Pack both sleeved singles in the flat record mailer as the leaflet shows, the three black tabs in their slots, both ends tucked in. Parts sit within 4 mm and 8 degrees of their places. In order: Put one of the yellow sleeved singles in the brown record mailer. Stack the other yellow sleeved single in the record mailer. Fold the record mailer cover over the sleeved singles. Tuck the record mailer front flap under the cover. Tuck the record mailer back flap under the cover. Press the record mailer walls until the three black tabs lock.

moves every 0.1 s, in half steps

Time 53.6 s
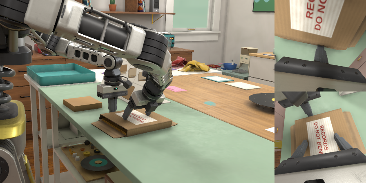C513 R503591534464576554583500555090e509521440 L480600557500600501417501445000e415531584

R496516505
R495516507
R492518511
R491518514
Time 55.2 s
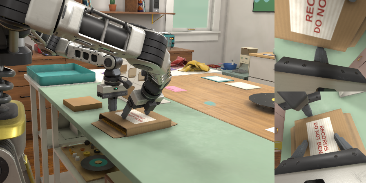C513 R502591536464576554584500555090e509521441 L480599557500600501417501444000e414531584

hold
hold
hold
hold
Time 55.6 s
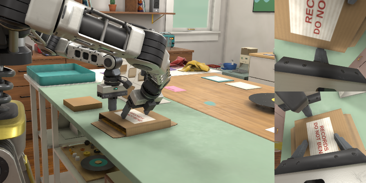C513 R501591537464576554584500555090e508521442 L480599557500600501417501444000e414531584

R494524501 L500494500
R495530498 L498486501
L495464494498500501500
L488448481496500502500
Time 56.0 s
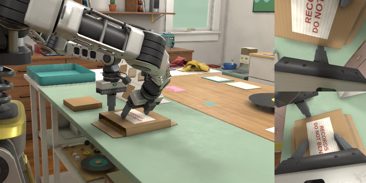C513 R501591537464575555584500555090e508521442 L478594556500600501417500445000e414530585

L478452448496500505500
L467468416495500507500
L460490397494500510500
L458508398494500510500
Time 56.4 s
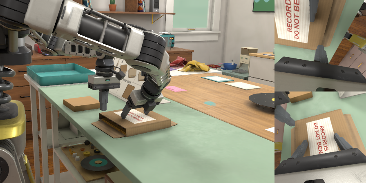C513 R501591537464575555584500555090e508522442 L471588538495600497417494445000e416531584

L465522410496500509500
L473530426497500506500
L480532448
L487528471
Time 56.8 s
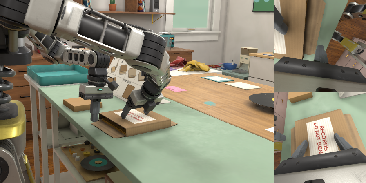C513 R501591537464575555584500555090e508522442 L465594523492600496417491445000e420539578

L494516488
L499506498498500501500
hold
hold
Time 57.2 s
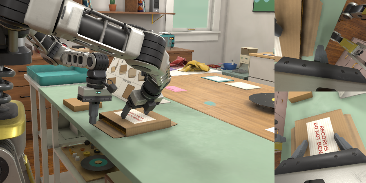C513 R501591537464575555584500555090e508522442 L465595522491600495417490445000e419540577

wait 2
L504502503
hold
L502502504
hold
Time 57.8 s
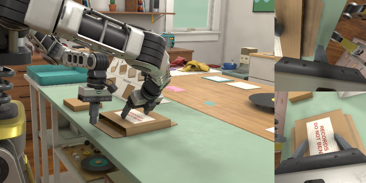C513 R501591537464575555584500555090e508522442 L465595523491600495417490445000e419540577

hold
hold
R496532497 L503512501
R497532495 L504520503
L505524502
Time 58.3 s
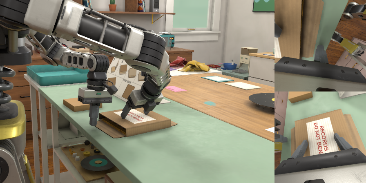C513 R501591537464575555584500555090e508522442 L465597523491599495417490445000e419541577

L506522503
L508514507
L512504510
L514500511
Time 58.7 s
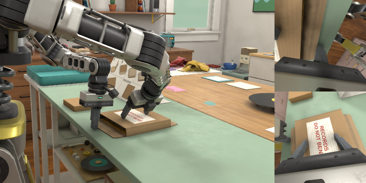C513 R501591537464575555584500555090e508522442 L466600524491599495417490445000e419541577

L514500509
L514492509
L514484509
L514480511
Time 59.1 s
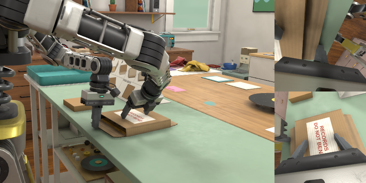C513 R501591537464575555584500555090e508522442 L467599524490599494417488445000e420541577

L517478511
L520478512502500495500
L520478512503500494500
L523478513505500493500
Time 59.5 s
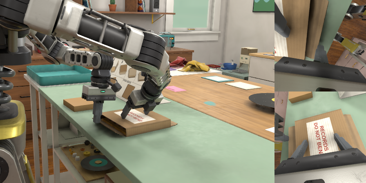C513 R501591537464575555584500555090e508522442 L468594525491599494417489445000e421539578

L523480515505500493500
L528482515504500491500
L529488517
L531492516503500494500
